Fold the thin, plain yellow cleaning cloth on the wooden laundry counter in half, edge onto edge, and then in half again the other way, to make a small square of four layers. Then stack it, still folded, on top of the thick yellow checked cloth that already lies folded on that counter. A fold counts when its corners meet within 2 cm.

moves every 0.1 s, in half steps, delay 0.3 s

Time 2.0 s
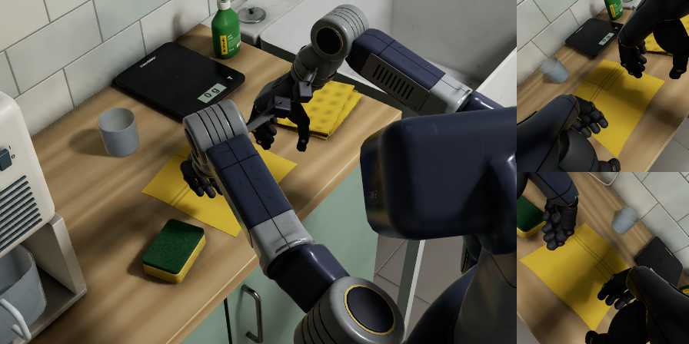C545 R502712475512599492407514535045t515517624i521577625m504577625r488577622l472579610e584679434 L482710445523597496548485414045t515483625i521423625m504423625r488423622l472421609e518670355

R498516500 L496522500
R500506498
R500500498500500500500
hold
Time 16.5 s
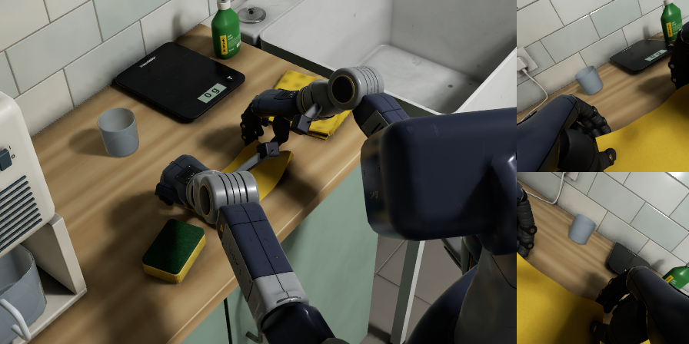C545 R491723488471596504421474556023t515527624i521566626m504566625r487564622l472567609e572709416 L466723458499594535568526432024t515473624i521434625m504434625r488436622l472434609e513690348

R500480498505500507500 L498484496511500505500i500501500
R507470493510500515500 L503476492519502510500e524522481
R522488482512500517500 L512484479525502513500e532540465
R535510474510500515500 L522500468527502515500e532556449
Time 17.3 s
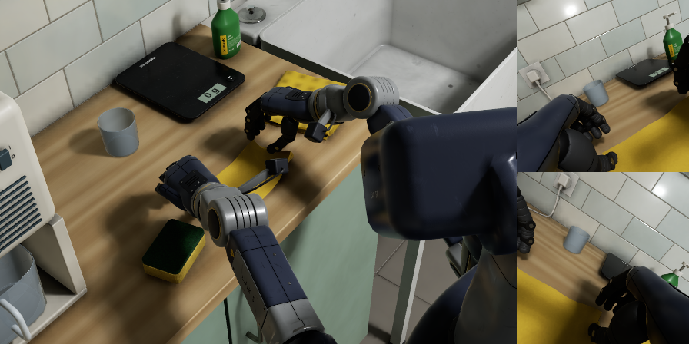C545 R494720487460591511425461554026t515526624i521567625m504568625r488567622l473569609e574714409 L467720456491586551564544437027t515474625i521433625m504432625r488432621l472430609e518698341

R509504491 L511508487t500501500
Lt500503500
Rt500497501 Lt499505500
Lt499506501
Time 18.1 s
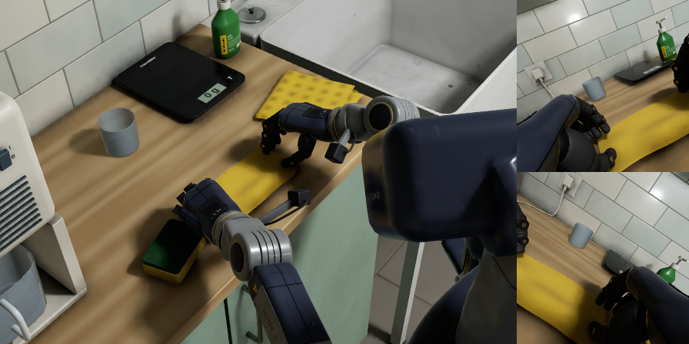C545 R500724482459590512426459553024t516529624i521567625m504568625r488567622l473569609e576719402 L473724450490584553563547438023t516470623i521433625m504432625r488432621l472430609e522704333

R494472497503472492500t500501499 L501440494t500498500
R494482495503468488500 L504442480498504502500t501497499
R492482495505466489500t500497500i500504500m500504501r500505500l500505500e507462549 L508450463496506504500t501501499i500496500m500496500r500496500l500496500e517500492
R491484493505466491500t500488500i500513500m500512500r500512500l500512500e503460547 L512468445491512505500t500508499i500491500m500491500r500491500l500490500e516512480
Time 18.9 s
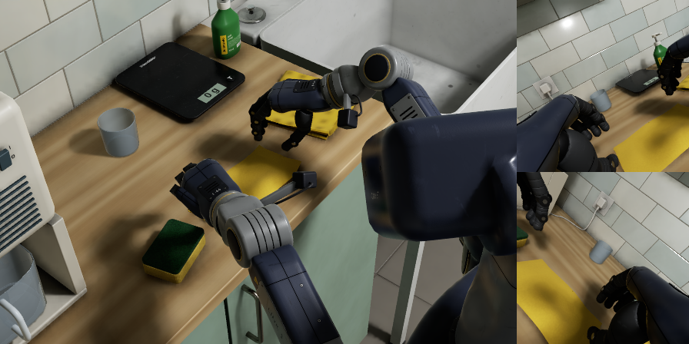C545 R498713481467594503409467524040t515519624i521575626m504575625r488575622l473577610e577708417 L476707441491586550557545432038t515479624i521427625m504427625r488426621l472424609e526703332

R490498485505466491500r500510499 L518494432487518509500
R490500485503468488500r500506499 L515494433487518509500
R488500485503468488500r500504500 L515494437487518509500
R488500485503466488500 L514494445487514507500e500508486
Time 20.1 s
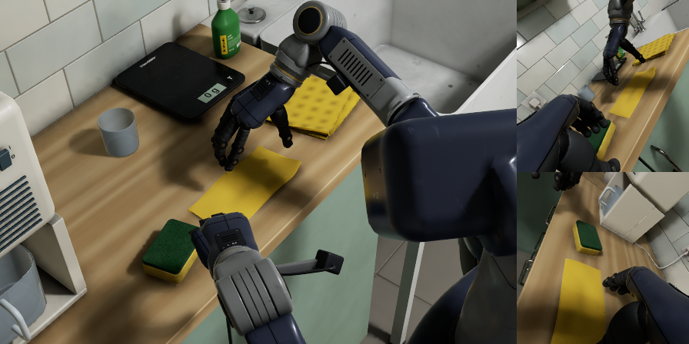C545 R491714473494600497415493448096t515488623i521604625m504606626r488607622l472605602e562686434 L484704408490594533526534410045t515483624i521423625m504423625r488423621l472420609e524715317

R488520479502470498500
R490516485502476498500 L500498496
R493510487502484498500
R497504492502492500500
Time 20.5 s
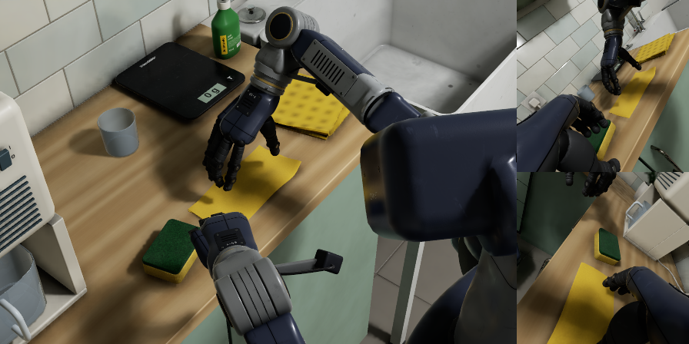C545 R487719469498600497431497428096t515488623i521604625m504606626r488607622l472605602e554682436 L484705408490594533526534410045t515483624i521423625m504423625r488423621l472420609e524715317

hold
hold
R500500496
R503508494
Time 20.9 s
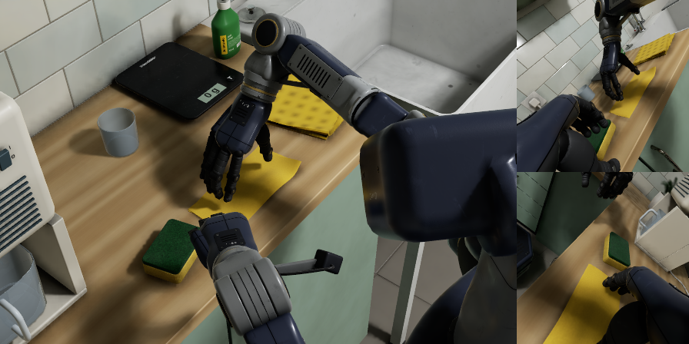C545 R486721467498600498439498421096t515488623i521604625m504606626r488607622l472605602e550681435 L484704408491594533526534410045t515483624i521423625m504423625r488423621l472420609e524715317

R505518492
R505522492
R505520492
R503514494
R502512496498500500500
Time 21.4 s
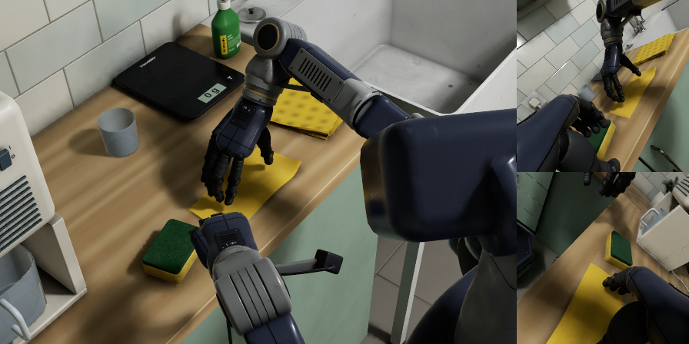C545 R486723466498600498438498421096t515488623i521604625m504606626r488607622l472605602e551683435 L484704408491594533526534410045t515483624i521423625m504423625r488423621l472420609e524715317

hold
Rt501500500
R500506498
R502504498500502500500
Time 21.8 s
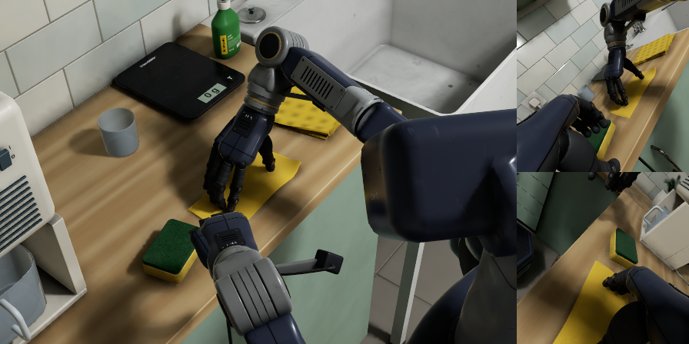C545 R487726466498600498438497421096t514488623i521604625m504606625r488607622l472605602e551684434 L484704408490594533526534410045t515483624i521423625m504423625r488423621l472420609e524715317

R503504494500510500500
R505504492500520500500
R505504492500524500500t502501501m499500500
R505502492498524498500t503502501
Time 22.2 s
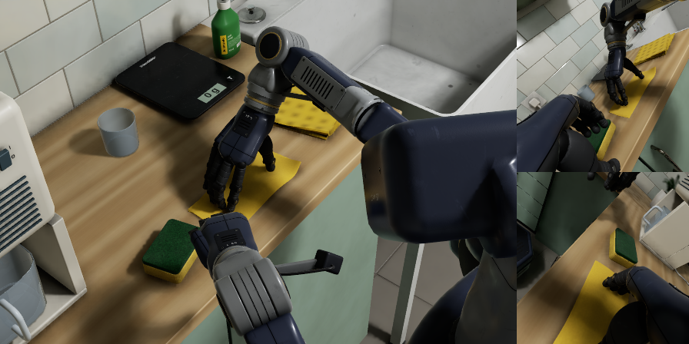C545 R487726466498600498437497422096t514487623i521604625m505607625r488607622l472605602e551684434 L484704408491594533526534410045t515483624i521423625m504423625r488423621l472420609e524715317

R505502492498526498500
R505502492500528500500
R505502492500528500500t503501500m499499500
R505502491500528500500
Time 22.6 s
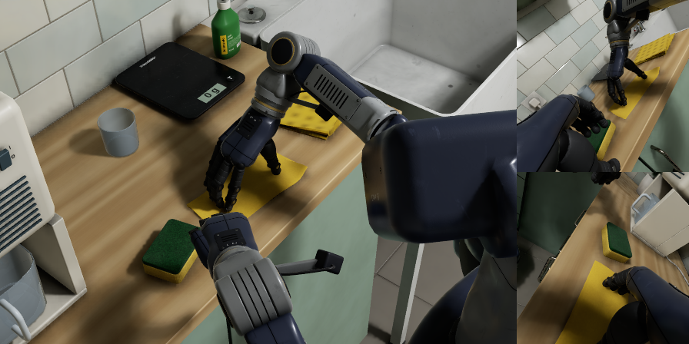C545 R488726465498600498425498434096t514487623i521604625m504607625r488607622l472605602e556689432 L484704408490594533526534410045t515483624i521423625m504423625r488423621l472420609e524715317

R507502491498530500500
R507502491498532500500
R505504491500534500500
R505504491500534500500t502502500
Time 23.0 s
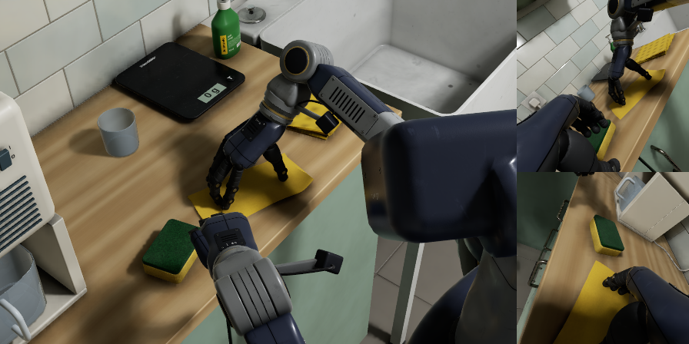C545 R489726463498600499413498451096t516488623i521604625m504607625r488607622l472605602e562695429 L484704408491594533526534410045t515483624i521423625m504423625r488423621l472420609e524715317

R505502491500534500500
R505504492500534500500m500498501
R505504492500536500500t502502501
R505504492498536500500t502503501
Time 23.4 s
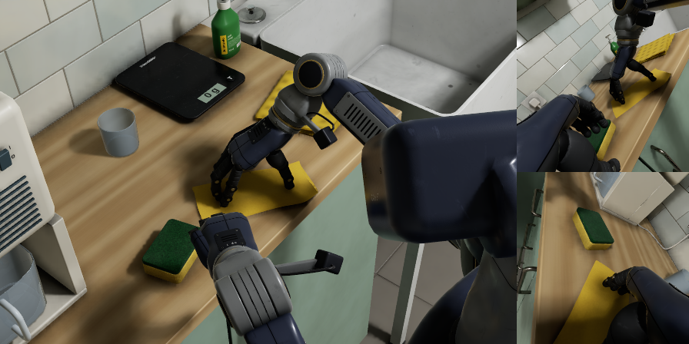C545 R490726462498600499404498474096t515488622i521604625m504607625r488607622l472605602e567702424 L484704408491594533526534410045t515483624i521423625m504423625r488423621l472420609e524715317

R505504492498536500500
R503504494500536500500 L500500498
R501504494500534500500
R500502496500534500500m499498500
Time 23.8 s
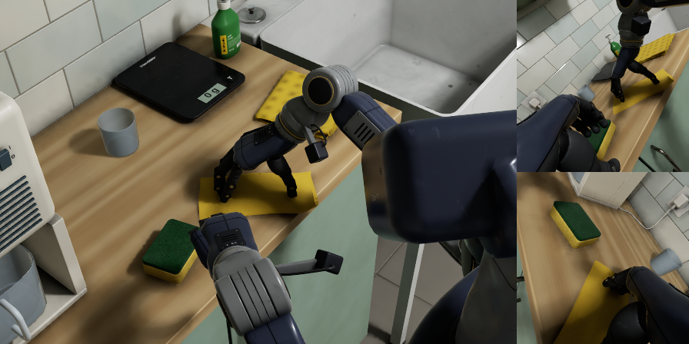C545 R491726461497600500400497500096t515490623i521604625m504607625r488607622l472605602e570707419 L484704408490594533526534410045t515483624i521423625m504423625r488423621l472420609e524715317

R500502496500532500500
R500504496500532500500
R500504496500532500500
R500504496500530500500
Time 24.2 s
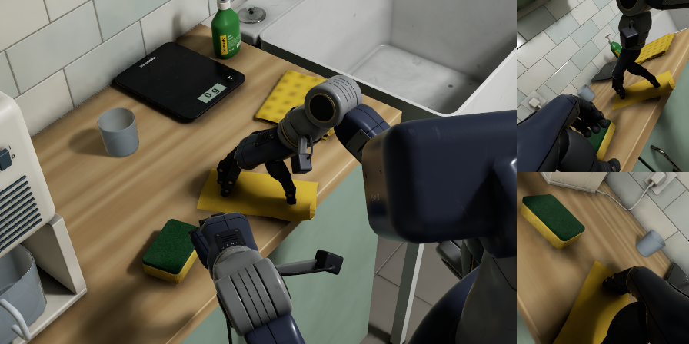C545 R491726461498600501403497525096t515491623i521604625m504606625r488607622l472605602e571711414 L484705408491594533526534410045t515483624i521423625m504423625r488423621l472420609e524715317

R500502496500528500500m500499501
R500502496498526500500
R500504498500526500500
R500504498500526500500m500499500
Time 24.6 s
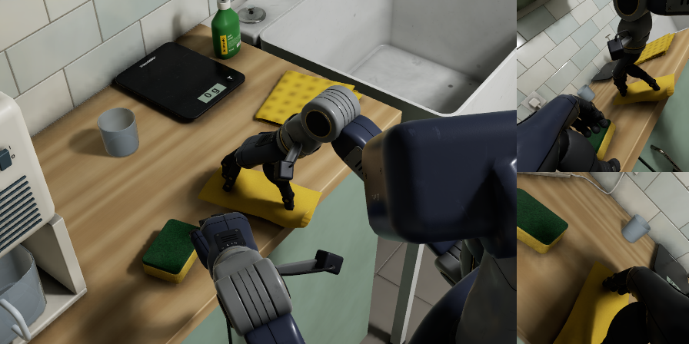C545 R491726461498600502411497546096t515491623i521604625m503606625r488607622l472605602e570714411 L484704408490594533526534410045t515483624i521423625m504423625r488423621l472420609e524715317

R500504496500524500500
R500504496500522500500
R498504496500516500500
Rt502501500
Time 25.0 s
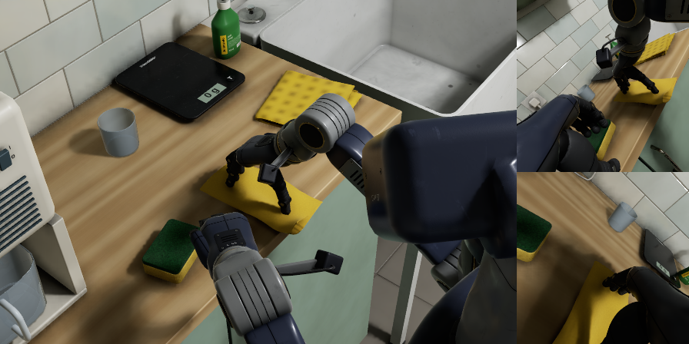C545 R491726461498600502422497562096t516491623i521604625m504606626r488607622l472605602e568716408 L484704408490594533526534410045t515483624i521423625m504423625r488423621l472420609e524715317

Rm500500501
hold
Rm500501500
hold
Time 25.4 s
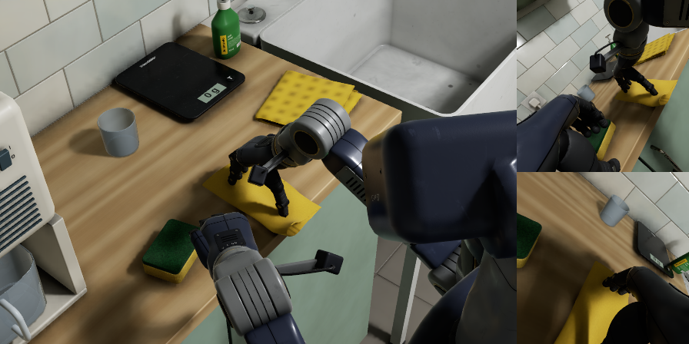C545 R491726461498600502427497569096t516491623i521604625m504606625r488607622l472605602e567716407 L484705408490594533526534410045t515483624i521423625m504423625r488423621l472420609e524715317

R500504498
hold
hold
hold
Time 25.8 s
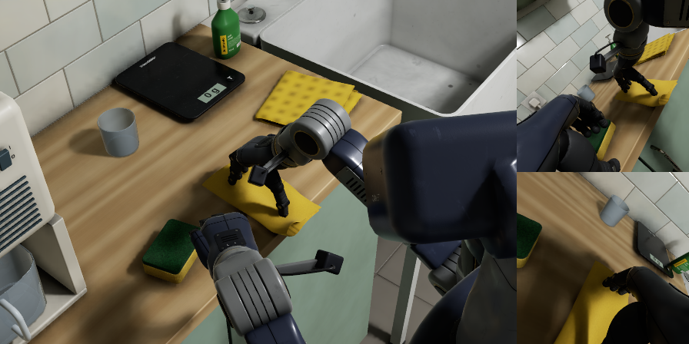C545 R491726461498600502427497569096t516491623i521604625m504606626r488607622l472605602e567716407 L484704408490594533526534410045t515483624i521423625m504423625r488423621l472420609e524715317

Rt501501500
hold
hold
Rt501502501
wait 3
Rt500501500
Rm499499500
hold
hold
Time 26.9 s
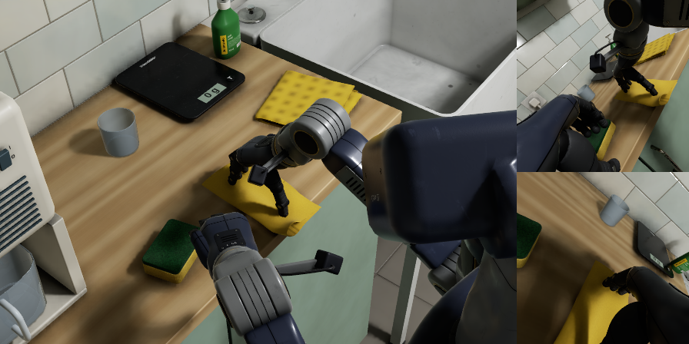C545 R491726461498600502427497569096t516491623i521604625m504607625r488607622l472605602e567716407 L484704408490594533526534410045t515483624i521423625m504423625r488423621l472420609e524715317

hold
hold
hold
hold
hold
Rm501500500
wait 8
Rm499499500
hold
hold
hold
R516484484503496506500
R536468470509494511500
R560472452512492515500t500499500
R575486442514490518500t499508502i500496500m501495500r500496500l500497502
R566496447516492520500t499518502i500489500m501488500r500488500l501491505
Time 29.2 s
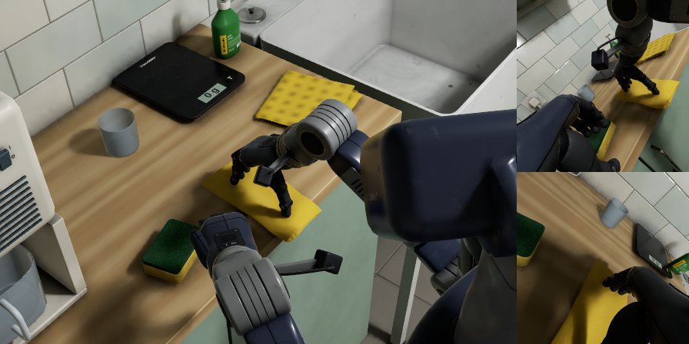C545 R493724459495600504426494567096t516491623i521604625m503606625r488607622l472605602e568717406 L484705408491594533526534410045t515483624i521423625m504423625r488423621l472420609e524715317

R549504459518494522500m500488500r500488500
R529514473519496524500t500512500i500493499m500488500r500489500l501491504
R516520486521500526500t500508499i500492499m500488500r500488500l500491503
R509524493521500526500t500506500i500488500m500488500r500488500l500491502
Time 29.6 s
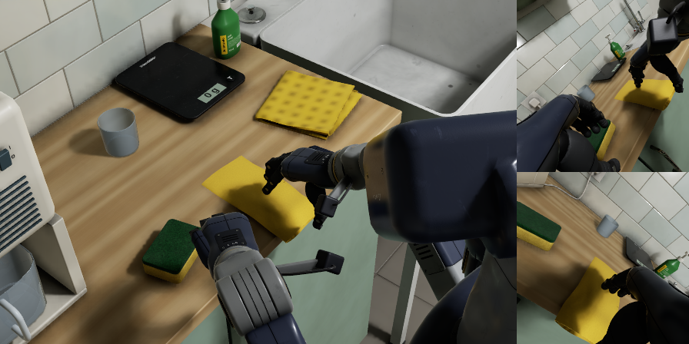C545 R507721449480597515425475561080t515502625i521595627m504598625r488599622l472599605e571727382 L484704408490594533526534410045t515483624i521423625m504423625r488423621l472420609e524715317

R505524494521500525500t500501500i500489500m500494500r500489500l500491501
R502524496523500525500t500502500i500495500m500495500r500495500l500493501e441476431
R500522498523500527500t500502500m500499500r500497500
R496520502521500526500t501516498i500493499m500495499l500498500
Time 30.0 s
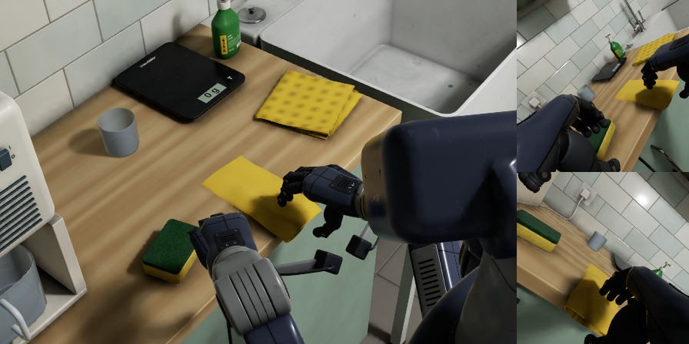C545 R509726446461587529432451555056t515513624i521584625m504583625r488584622l473588609e558727353 L484705408491594533526534410045t515483624i521423625m504423625r488423621l472420609e524715317

R491516505521500525500t500502500i500498500m500499500
R487508511518502520500t501513498i500492499m500495499
R482502514514502518500t500500501i500498501m500497501r500496500l500496500
R489496507i500496500m500496500r500495500l500495500
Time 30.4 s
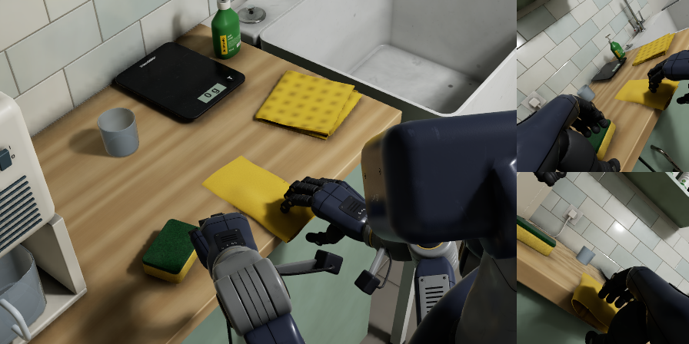C545 R508730447445572543444430545043t515520624i521577625m504580625r488580622l473582609e548723342 L484705408491594533526534410045t515483624i521423625m504423625r488423621l472420609e524715317

R498492498504498502500t499500501i500497501m500496501r500495500l500495500
R503490494t500503500i500495500m500495500r500495500l500495500
R503490494500500500500i500495500m500495500r500495500l500495500
R502490496t500504500i500494500m500495500r500495500l500495500
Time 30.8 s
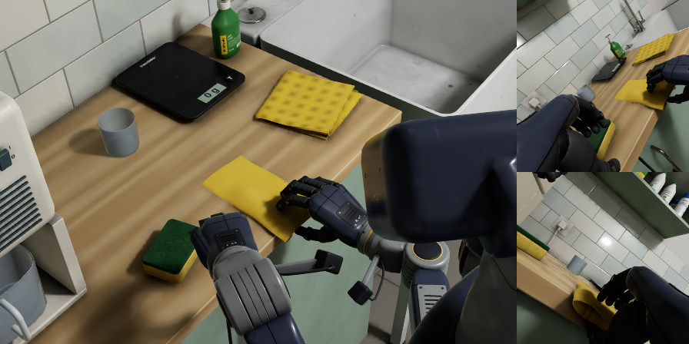C545 R505730450439562549452422539037t515522624i521574625m504576625r488576622l473578609e547723341 L484705408491594533526534410045t515483624i521423625m504423625r488423621l472420609e524715317

R502492496t500503500i500495500m500495500r500495500l500495500
R503492494t500503500i500495500m500495500r500495500l500495500
R503492494t500504500i500494500m500495500r500495500l500495500
R505492494t500504500i500494500m500495500r500495500l500495500
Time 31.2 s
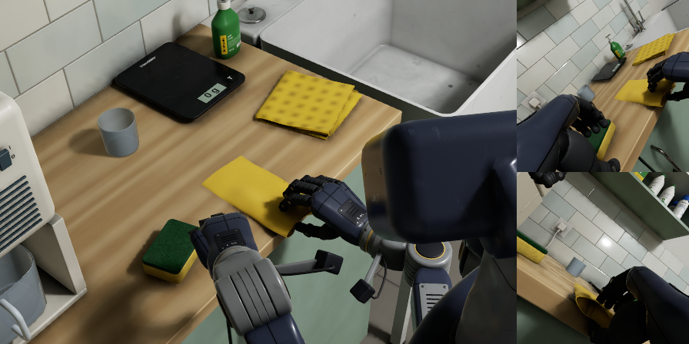C545 R506728450438562549452421539027t515526624i521567626m504570625r488571622l472572609e547723341 L484705408490594533526534410045t515483624i521423625m504423625r488423621l472420609e524715317

R505492494t500504500i500494500m500495500r500495500l500495500
R502492496t500504500i500494500m500495500r500495500l500495500
R502492496t500505500i500493500m500495500r500495500l500495500
R504490496t500506500i500492499m500495500r500495500l500495500
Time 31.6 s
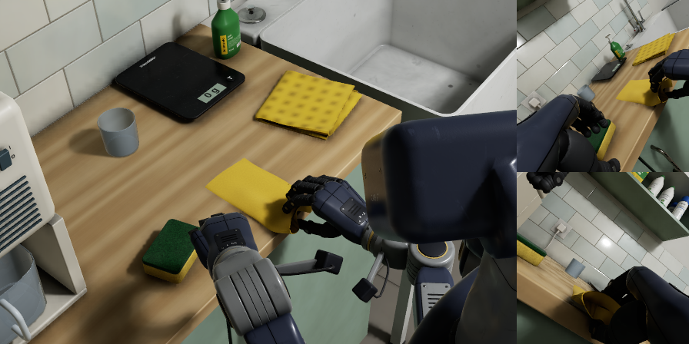C545 R507727449438562549452421539017t515530624i521561626m504564625r488565622l472566609e547723341 L484705408490594533526534410045t515483624i521423625m504423625r488423621l472420609e524715317

R505492494t500507500i500492499m500495500r500495500l500495500
R503496494t500506500i500493499m500495500r500494500l500495500
R503502494t500506500i500494499m500495500r500494500l500495500
Rt500508499m500495500r500494500l500495500
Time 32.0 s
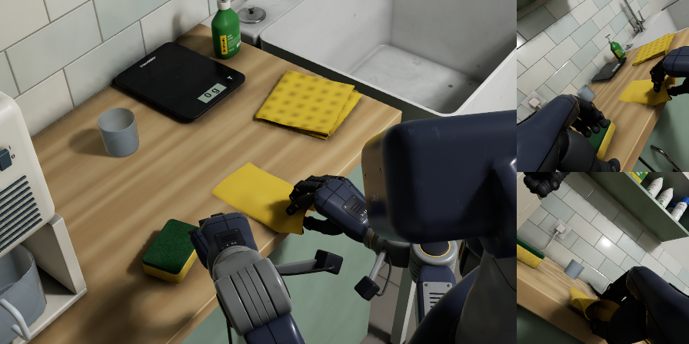C545 R507725449438562549452421539006t515535625i521553626m504558625r488559622l472560609e547722340 L484705408491594533526534410045t515483624i521423625m504423625r488423621l472420609e524715317

R502502496t499505499i500496499m500494500r500494500l501495500
R502502496m500494499r500494499l501495500
Rt500515495i499492497m500497498l500496500
Rt503534486i498482493m501493495
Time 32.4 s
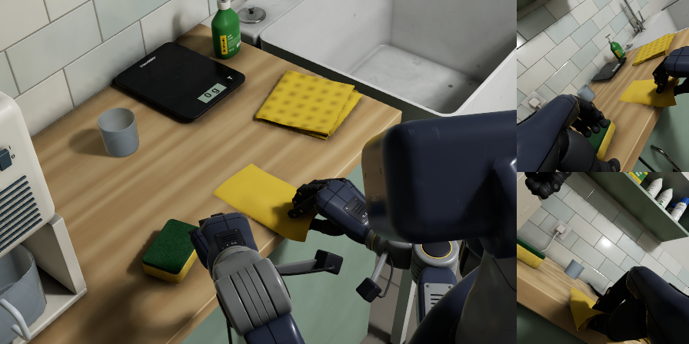C545 R508726448438562549452421539002t516535626i522552626m504553626r488552622l472554609e547722340 L484705408491594533526534410045t515483624i521423625m504423625r488423621l472420609e524715317

Rt506549474i496474487m501489493
Rt507552469i497472485m501487493
Rr501493497
Rm502487492
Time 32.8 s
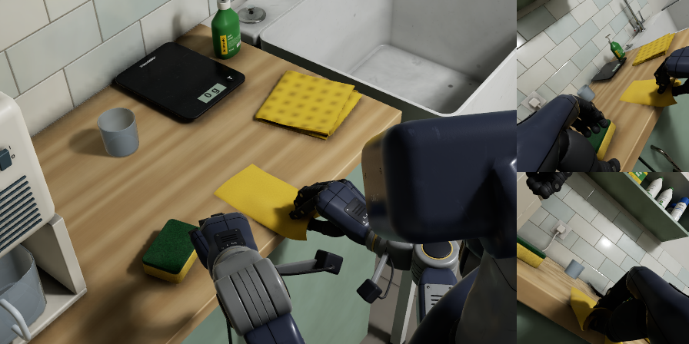C545 R508726448438562549452421539000t514536626i519551626m504551625r487548622l472549609e546722340 L484705408491594533526534410045t515483624i521423625m504423625r488423621l472420609e524715317

hold
Rr502494497
Ri496470484
Rt506550469m503488494
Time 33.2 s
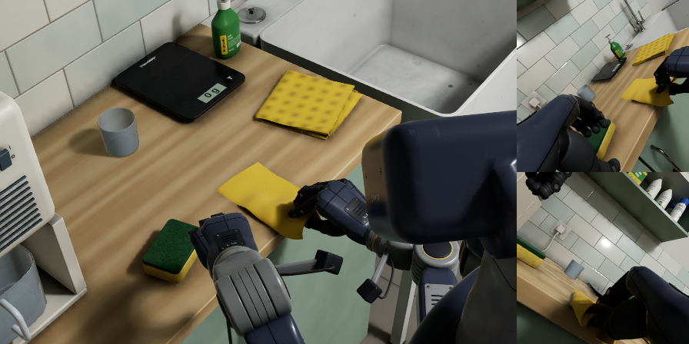C545 R508726448438561549452421539000t516538626i522553626m503551625r487546621l472549609e546722340 L484705408490594533526534410045t515483624i521423625m504423625r488423621l472420609e524715317

hold
hold
R500500498
hold
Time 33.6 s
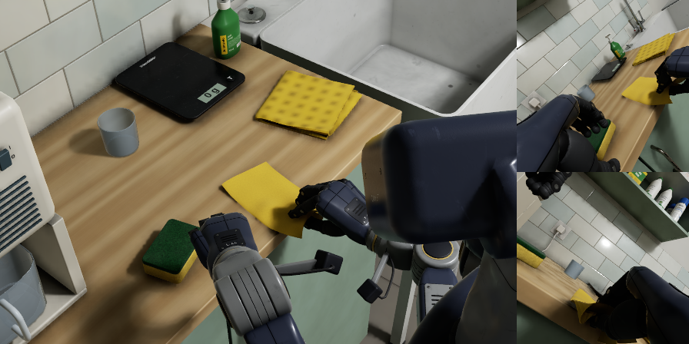C545 R508726448438562549452421539000t517537626i522553626m504549624r488543620l472549609e546722340 L484705408491594533526534410045t515483624i521423625m504423625r488423621l472420609e524715317

hold
hold
hold
hold
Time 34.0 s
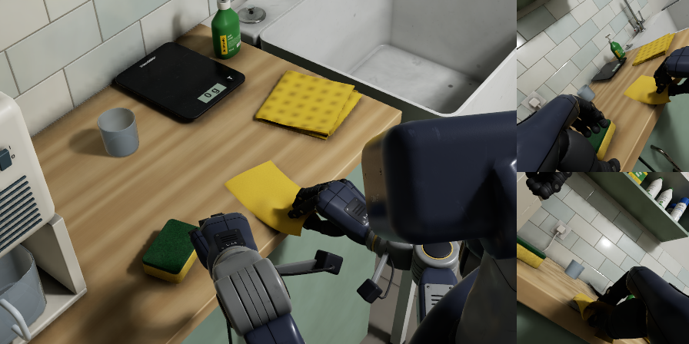C545 R508726448438562549452421539000t518538626i522552626m507550624r489542619l472549609e546722340 L484705408491594533526534410045t515483624i521423625m504423625r488423621l472420609e524715317

hold
hold
hold
hold
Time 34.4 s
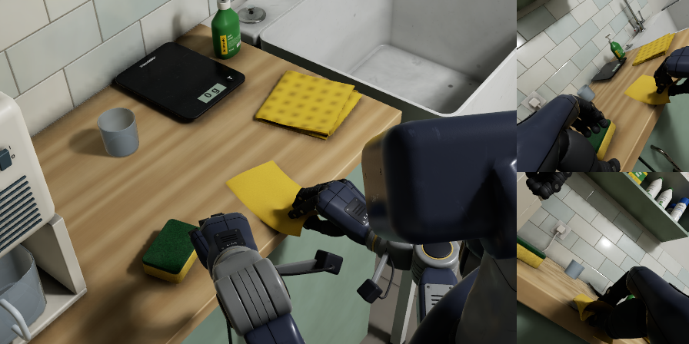C545 R508726448438562549452421539000t518538626i522552626m507550625r489542619l472549609e546722340 L484705408491594533526534410045t515483624i521423625m504423625r488423621l472420609e524715317

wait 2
Re516504500
Re524506499
Rt502541477i497477489m498492495r499505501l499504501
R498498500t499513493i499499498m497508500r498518503l498516502e516502502
R498498502t497484499i499521500m498525501r497533503l498527501
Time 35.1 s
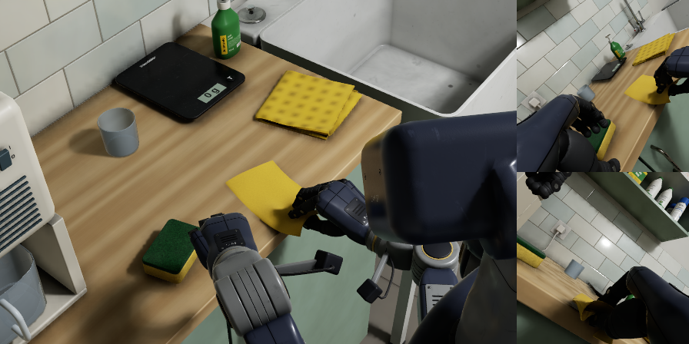C545 R508726448438562549452421539000t518538626i522552626m507550625r489542619l472549609e548722340 L484705408491594533526534410045t515483624i521423625m504423625r488423621l472420609e524715317

R496498500t497474499i499525499m498524501r499531502l501525500
R498498500t497470500i499525498m498520500r501520500
Rt499484500i500513499m499511500r502510499l502509498
R500500498t500496500i500504500m500505500l501505499
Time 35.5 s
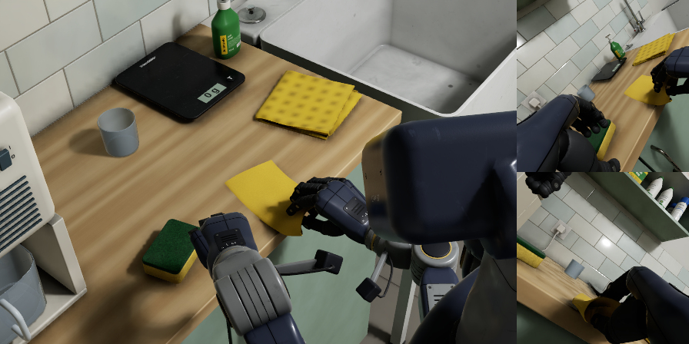C545 R507726448438562549452421539013t517536624i521562626m505564625r486565622l470569611e551723340 L484705408491594533526534410045t515483624i521423625m504423625r488423621l472420609e524715317

R500502498l501503499
R502502496t500502500
R505504494
R509504491
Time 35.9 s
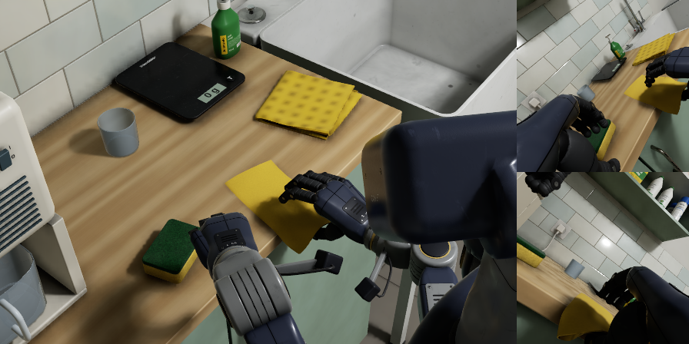C545 R507726448438562549452421539052t515513624i521580625m504579625r488580621l472581609e551723340 L484705408490594533526534410045t515483624i521423625m504423625r488423621l472420609e524715317

R513504487
R521500478498500498500
R531498471495500493500e502492478
R531488471491500487500e510494483
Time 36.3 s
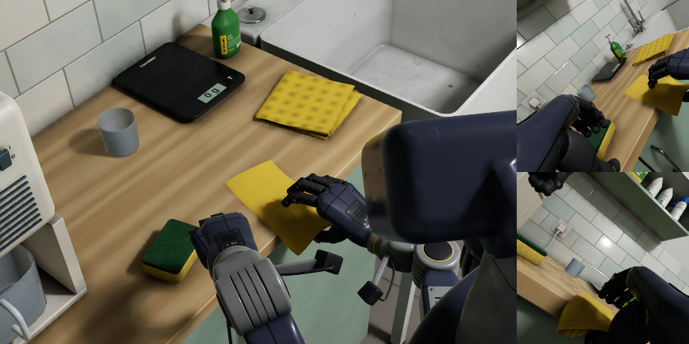C545 R509727447439562549452421539050t515514624i521580626m504579625r488580621l473582609e551723339 L484705408490594533526534410045t515483624i521423625m504423625r488423621l472420609e524715317

R525474477486500482500
R513466487482500478500
R502464498481498474500
R494464503479498474500
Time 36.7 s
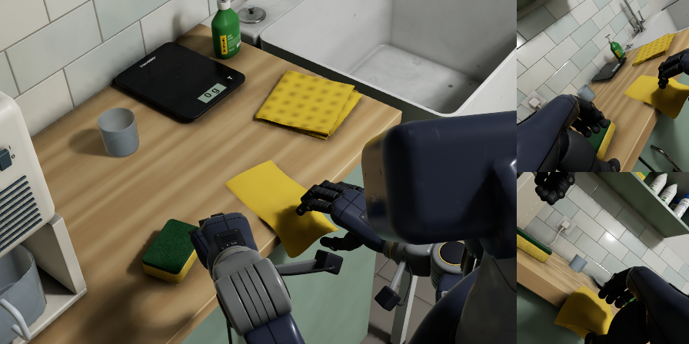C545 R515726442443568546447427543050t515514624i521580626m504579625r488580621l473582609e551721335 L484704408490594533526534410045t515483624i521423625m504423625r488423621l472420609e524715317

R491466505479500475500
R487470511479502475500
R478474516479502474500
R472482521479502475500
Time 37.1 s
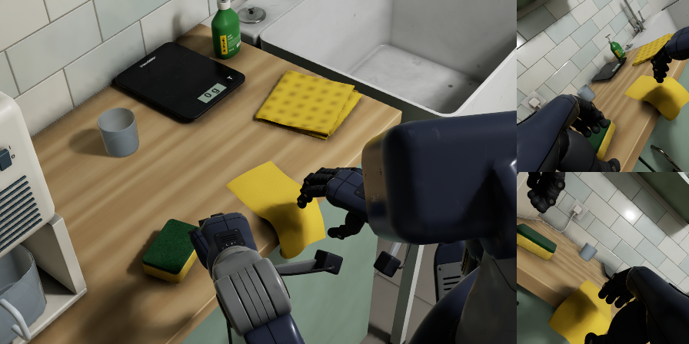C545 R515719441458584533434446552050t515514624i521580626m504579625r488580621l473582609e556725343 L484705408491594533526534410045t515483624i521423625m504423625r488423621l472420609e524715317

R469490525479502475500
R467494525479502475500
R465494526479502475500e512468628
R465496526479502475500e505458621
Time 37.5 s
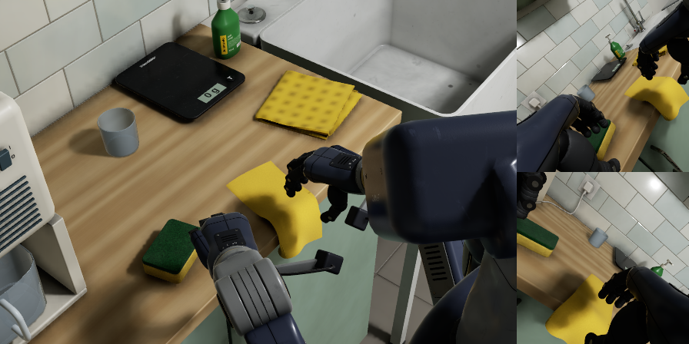C545 R511715445476595519426469560050t515514624i521580626m504579625r488580621l473582609e565729368 L484705408490594533526534410045t515483624i521423625m504423625r488423621l472420609e524715317

R467498527479504475500
R463504528480504480500
R456512531482502482500
R460516530485502486500
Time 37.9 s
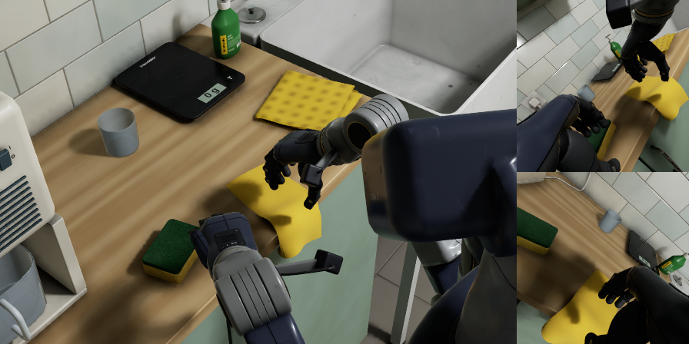C545 R504715451495600502424495564050t515514624i521580626m504579625r488580621l473582609e567722397 L484705408490594533526534410045t515483624i521423625m504423625r488423621l472420609e524715317

R469518523489502491500
R483514512494502495500
R494504503
hold
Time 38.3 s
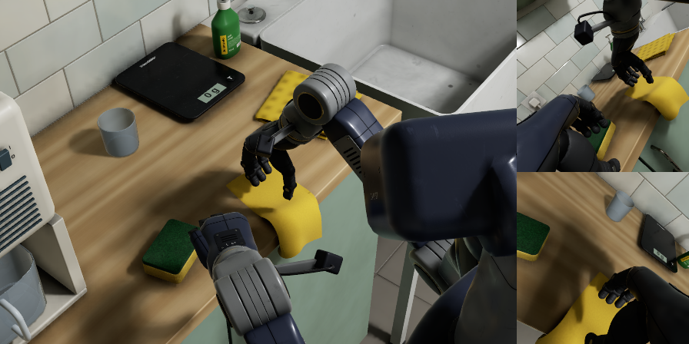C545 R496718458508599489426514565050t515514624i521580626m504579625r488580621l473582609e561713412 L484705408490594533526534410045t515483624i521423625m504423625r488423621l472420609e524715317

hold
hold
R506508499500508500500
R514518498498520500500
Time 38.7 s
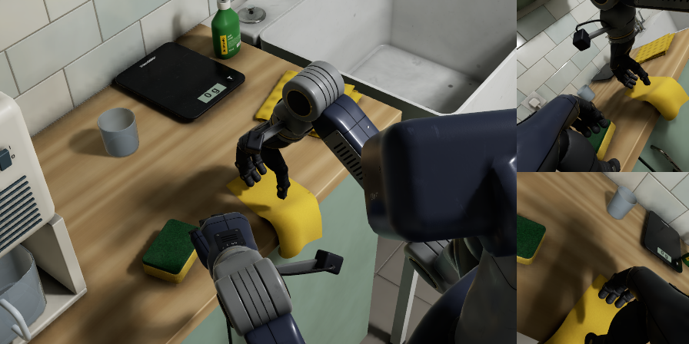C545 R494719459510599487426516566050t515514624i521580626m504579625r488580621l473582609e559712414 L484705408490594533526534410045t515483624i521423625m504423625r488423621l472420609e524715317

R516522498498522500500
R512522499498518498500
R506518499500510498500
R502512496
